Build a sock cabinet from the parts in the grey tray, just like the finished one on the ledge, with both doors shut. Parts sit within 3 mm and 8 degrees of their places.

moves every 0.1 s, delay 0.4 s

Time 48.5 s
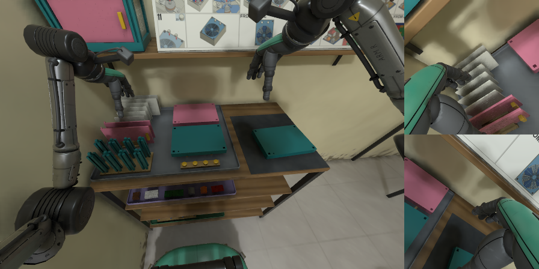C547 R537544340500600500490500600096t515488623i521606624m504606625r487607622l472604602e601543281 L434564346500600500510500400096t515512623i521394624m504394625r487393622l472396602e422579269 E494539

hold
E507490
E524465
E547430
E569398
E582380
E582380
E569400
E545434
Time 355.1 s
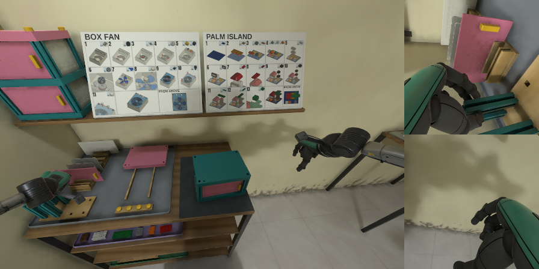C538 R594605341493600502529500596044t515506625i515587625m506543575r490540566l479539560e624535241 L351628322436577494509500400018t515471624i524439625m506438625r490460566l479461560e370551226 E494536

Lt501484495r500500497l501499497
L500498501
L500496501i499508497r500500497l500500498
L500493500r500500497l500500498
L501490500
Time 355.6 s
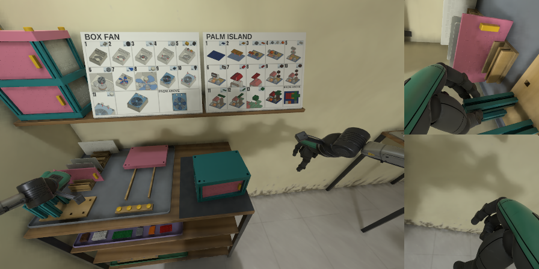C538 R594605341493600502529500596044t515506625i515587625m506543575r490540566l479539560e624535241 L351628322436577494509500400014t515468624i524438625m506439625r491460562l480461556e370551226 E494536

L505485500r499499498l500499498
L509481501
L516477502
L521475503500501501500r500499499l500499499
L527474504500504501500
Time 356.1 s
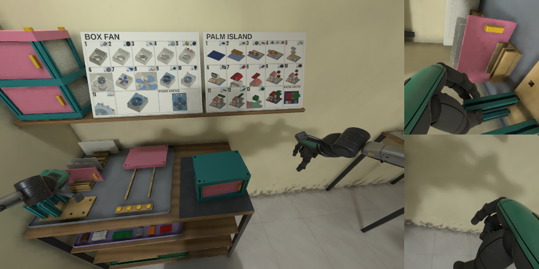C538 R594605341493600502529500596044t515506625i515587625m506543575r490540566l479539560e624535241 L353623322436577494509500400014t515468624i524438625m506439625r490460558l479460552e369549225 E494536

L533475505500507500500
L539476506500511500500r500499499l500499500
L544477506500514500500
L546477506500516500500
L546478506500516500500
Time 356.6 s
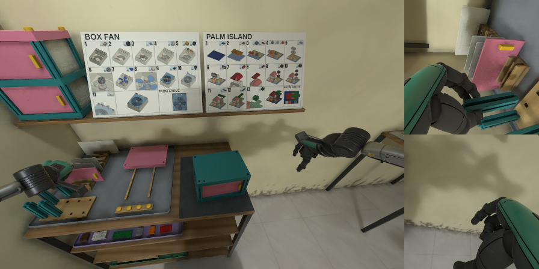C538 R594605341493600502529500596044t515506625i515587625m506543575r490540566l479539560e624535241 L364611324435576498504500400014t515468624i524438625m506439625r490459557l479459551e369546225 E494536

L546478506499516500500
L545478506499516499500
L545477506500516499500e501502509
L546478506500516499500e502505511
L546479507500516500500e504510514
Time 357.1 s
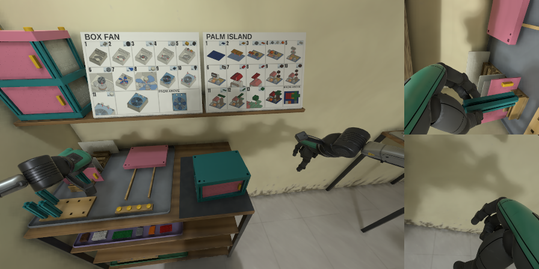C538 R594605341493600502529500596044t515506625i515587625m506543575r490540566l479539560e624535241 L387600327436576515477500403014t515468624i524438625m506439625r490458556l478458551e369545225 E494536

L546481507500516500500e505513517
L548487508500516500500e507517521
L550492509500516500500
L550492510500515500500
L549495510500515499500
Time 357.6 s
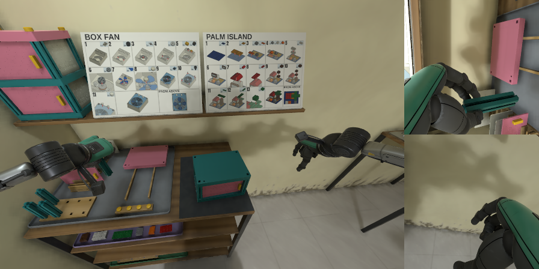C538 R594605342493600502529500596044t515506625i515587625m506543575r490540566l479539560e624536241 L411589331443576532450500413014t515468624i524438625m506439625r490458556l478458551e370549232 E494536

L549494510500516499500
L549494511500516500500
L550494511500516500500
L550494510500516500500
L549494510500516499500
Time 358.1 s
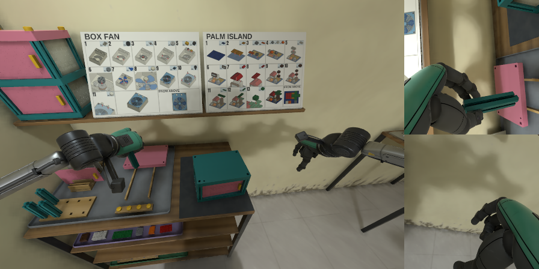C538 R594604341493600502529500596044t515506625i515587625m506543575r490540566l479539560e624535241 L437585337455576546428500430014t515468624i524438625m506439625r490458556l478458551e377560246 E494536

L549495510500515499500e523505529
L550497511500513500500e527504530
L551499511501510500500t500483495r500499499e531505530
L551502512501508499500
L550504512500507499500
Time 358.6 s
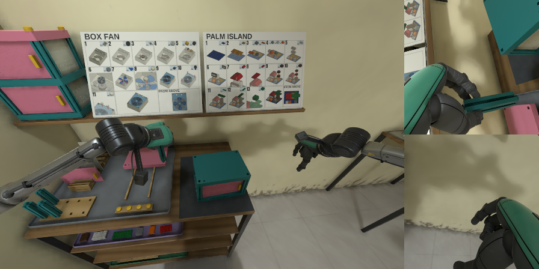C538 R594604341493600502529500596044t515506625i515587625m506543575r490540566l479539560e624535241 L464582342469576556412499453014t515468624i524438625m506439625r490458556l478458551e389565261 E494536

L550503512500507500500
L550503513500507500500
L550503513501507499500
L550502513501507499500
L550502513500507499500
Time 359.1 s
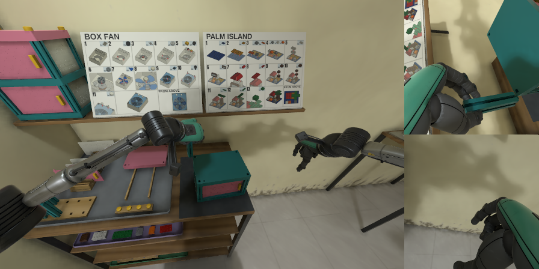C538 R594604341493600502529500596044t515506625i515587625m506543575r490540566l479539560e624535241 L490583349478576560406499466014t514468624i524439625m506439625r490457556l478458551e406568276 E494536

L549502512500506499500
L547503512500506500500
L543504512501505500500
L536507511501504499500
L528509509
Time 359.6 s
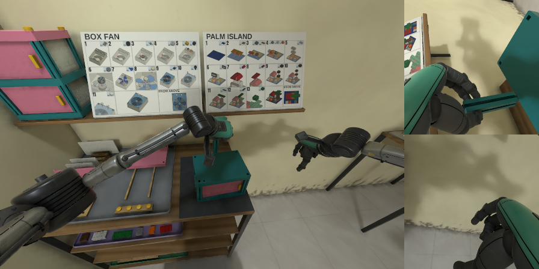C538 R594604341493600502529500596044t515506625i515587625m506543575r490540566l479539560e624535241 L519585356486577563402499479014t514468624i524439625m506439625r490457556l478458551e427566285 E494536

L521510508500501499500e518492503
L516510508e512487505
L510508507e507488504
L506506505e504493502
hold
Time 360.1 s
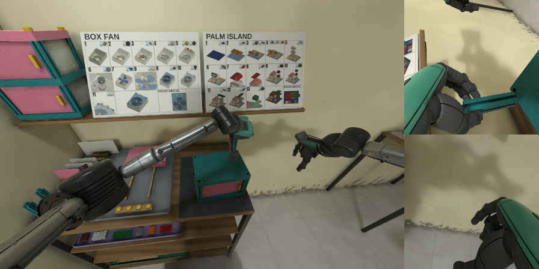C538 R594605341493600502529500596044t515506625i515587625m506543575r490540566l479539560e624536241 L535589361489577563401499484014t514468624i524439625m506439625r490457556l478458551e443563288 E494536

hold
hold
hold
L500500500
L501499501
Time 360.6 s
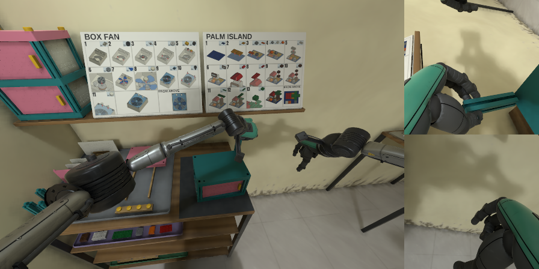C538 R594605341493600502529500596044t515506625i515587625m506543575r490540566l479539560e624535241 L538591363489577563401499484014t514468624i524439625m506439625r490457556l478458551e446559289 E494536

L501499502499499501500e503491503
L501498503e504488504
L501499503499499501500e503489503
L501502501e502493502
L500503500e500495502
L500503500e499495502
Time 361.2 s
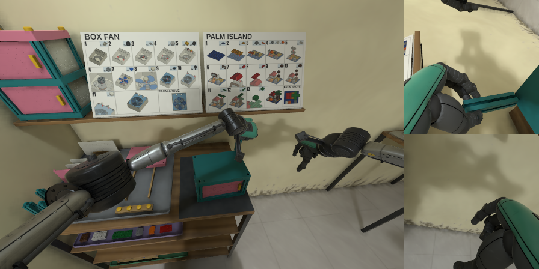C538 R594605341493600502529500596044t515506625i515587625m506543575r490540566l479539560e624535241 L538591363488577563401498483014t514468624i524439625m506439625r490457556l478458551e447557290 E494536

L499504500e499495502
L499505499e499495502
R500500500 L500499500e500501500
hold
L500500501
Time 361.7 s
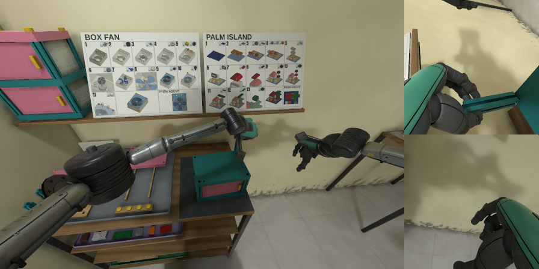C538 R594605341493600502529500596044t515506625i515587625m506543575r490540566l479539560e624536241 L539592364487577563402498483014t513468624i524439625m506439625r490457556l478458551e447554291 E494536

Lt503483494m500510495
hold
hold
L499499500
L499498500501499500500e499494501
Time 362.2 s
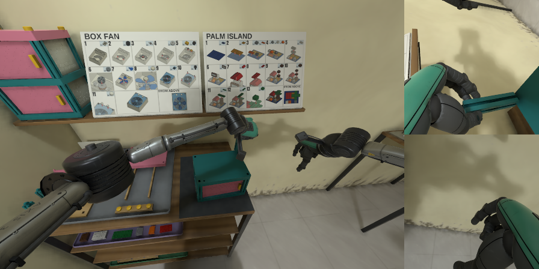C538 R594605341493600502529500596044t515506625i515587625m506543575r490540566l479539560e624535241 L539591364487577562402498483014t514469624i524439625m506439625r490457556l478458551e447553291 E494536

L499497499504499500500e495493502
L499497497506499499500e492496502
L499500496504499499500e493500501
hold
hold
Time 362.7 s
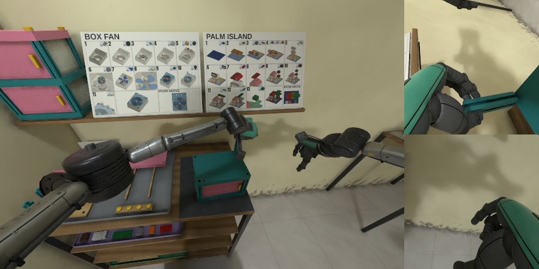C538 R594605341493600502529500596044t515506625i515587625m506543575r490540566l479539560e624536241 L538591364487576564402498482014t515469624i524439625m507440625r490457556l478458551e446552291 E494536

hold
hold
L500500500499500500500
L500500501498501501500e502492501
L500500501497501501500e502488502
L500500501498501501500e502489502
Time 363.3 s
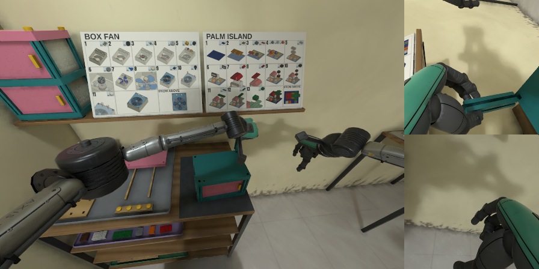C538 R594605341493600502529500596044t515506625i515587625m506543575r490540566l479539560e624535241 L538591363487574566402500481014t515469624i524439625m507440625r490457556l478458551e445552291 E494536

L501502500498501501500
L500502500
L500503500
L499503500
L500503500
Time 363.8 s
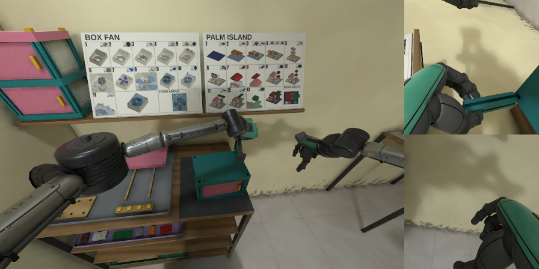C538 R594605341493600502529500596044t515506625i515587625m506543575r490540566l479539560e624536241 L538592363487576564402497482014t515469624i524439625m507440625r490457556l478458551e446548292 E494536

L500503500
L500504500
L500504500
L500503500
L500503499
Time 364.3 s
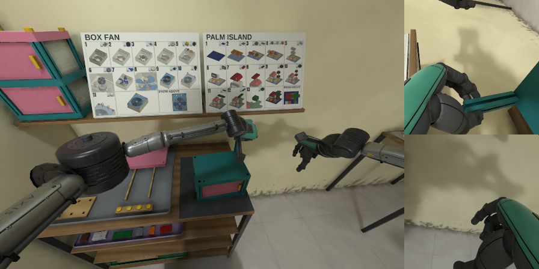C538 R594605341493600502529500596044t515506625i515587625m506543575r490540566l479539560e624536241 L538593363487576564402497482014t515469624i524439625m507440625r490457556l478458551e446549292 E494536

L499504500
L500500500
hold
hold
L499500500
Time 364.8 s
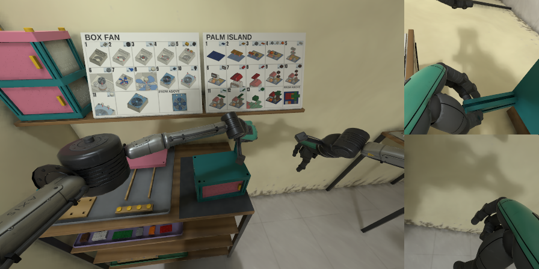C538 R594605341493600502529500596044t515506625i515587625m506543575r490540566l479539560e624536241 L539594363487576564402497483014t515469624i524439625m507440625r490457556l478458551e446550292 E494536

L499500500
hold
hold
L499501500
L499503500
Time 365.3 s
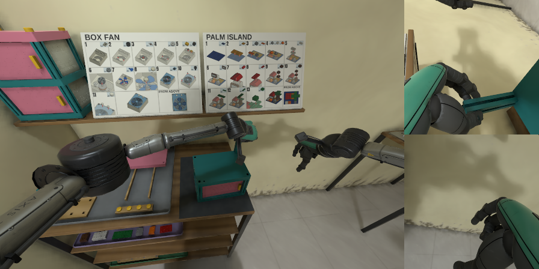C538 R594605341493600502529500596044t515506625i515587625m506543575r490540566l479539560e624536241 L538594363487576564402497483014t515469624i524439625m507440625r490457556l478458551e446550292 E494536

L499504500
L500505500
L500503500
L499500500
L499499501
hold
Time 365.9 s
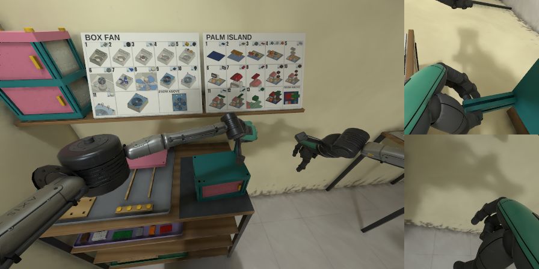C538 R594605342493600502529500596044t515506625i515587625m506543575r490540566l479539560e624536241 L539595364487576564402498483014t514469624i523439625m507440625r490457556l478458551e446550292 E494536

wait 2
Lt501488497i499504499m499506498
Lt500496499i500501499m500502499
Lt500501500i500499500m500499500
Lt500501500i500499500m500499500
Lt500502500i500498500m500498500
